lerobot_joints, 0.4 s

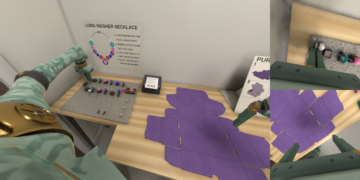R joints 116 39 -94 105 -113 113 -151, 469 -161 175, 0 0 -100, 0 -100 0, 110. L joints 34 75 -15 60 105 -103 32, 412 702 18, 11 6 -99, 42 -91 0, 4. Torso joints 299. Base. Head 38 42. Camera 150 53 453, 58 46 -67, 62 -79 0
{"right_j1.pos": 115.7, "right_j2.pos": 38.7, "right_j3.pos": -94.5, "right_j4.pos": 105.2, "right_j5.pos": -112.7, "right_j6.pos": 113.1, "right_j7.pos": -150.9, "right_grip.pos": 100, "left_j1.pos": 34.3, "left_j2.pos": 75.1, "left_j3.pos": -15.4, "left_j4.pos": 59.9, "left_j5.pos": 104.9, "left_j6.pos": -102.8, "left_j7.pos": 31.8, "left_grip.pos": 4, "t1.pos": 299.0, "forward.pos": 0.0, "left.pos": 0.0, "turn_left.pos": 0.0, "pan.pos": 38.1, "tilt.pos": 42.0}

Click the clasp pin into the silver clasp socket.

{"right_j1.pos": 115.8, "right_j2.pos": 38.8, "right_j3.pos": -94.4, "right_j4.pos": 105.4, "right_j5.pos": -112.7, "right_j6.pos": 113.1, "right_j7.pos": -150.8, "right_grip.pos": 100, "left_j1.pos": 35.2, "left_j2.pos": 74.8, "left_j3.pos": -15.9, "left_j4.pos": 59.1, "left_j5.pos": 105.3, "left_j6.pos": -104.3, "left_j7.pos": 32.0, "left_grip.pos": 0, "t1.pos": 299.0, "forward.pos": -0.2, "left.pos": -0.2, "turn_left.pos": 0.1, "pan.pos": 38.1, "tilt.pos": 42.1}
